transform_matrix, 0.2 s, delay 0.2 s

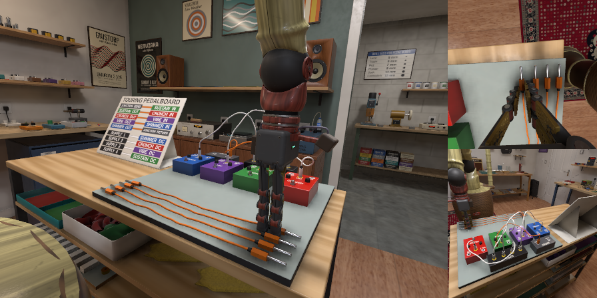R 503 -63 33, 0 0 -100, -100 -2 0, 12. Camera 120 -207 253, 81 55 -20, 57 -82 4
matrix: 0.019 -1.000 0.000 0.503 -1.000 -0.019 -0.001 -0.063 0.001 0.000 -1.000 0.033; gripper: 0.012

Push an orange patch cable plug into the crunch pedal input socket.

matrix: 0.011 -1.000 0.005 0.507 -1.000 -0.011 0.011 -0.063 -0.011 -0.005 -1.000 0.068; gripper: 0.000
